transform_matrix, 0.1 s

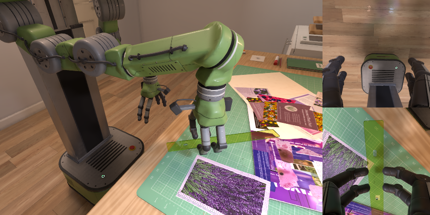R 695 -116 790, 0 0 -100, -66 75 1, 24, tips 18 -21 131, 18 19 131, -18 20 131, -18 -20 131. L 380 78 668, 0 0 -100, 0 -100 0, 126, tips 18 74 147, 18 -74 147, -18 -74 147, -18 74 147. Camera 801 -465 1144, -47 68 -56, 84 55 -4
right matrix: -0.752 -0.659 -0.005 0.695 -0.659 0.752 0.004 -0.116 0.001 0.006 -1.000 0.790; gripper: 0.024; thumb: 0.018 -0.021 0.131; index: 0.018 0.019 0.131; middle: -0.018 0.020 0.131; ring: -0.018 -0.020 0.131
left matrix: 1.000 0.000 -0.002 0.380 0.000 -1.000 0.001 0.078 -0.002 -0.001 -1.000 0.668; gripper: 0.126; thumb: 0.018 0.074 0.147; index: 0.018 -0.074 0.147; middle: -0.018 -0.074 0.147; ring: -0.018 0.074 0.147

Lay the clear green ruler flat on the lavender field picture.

right matrix: -0.829 -0.560 0.001 0.699 -0.560 0.829 -0.004 -0.137 0.002 -0.004 -1.000 0.788; gripper: 0.009; thumb: 0.018 -0.018 0.130; index: 0.018 0.014 0.129; middle: -0.018 0.014 0.129; ring: -0.018 -0.013 0.128
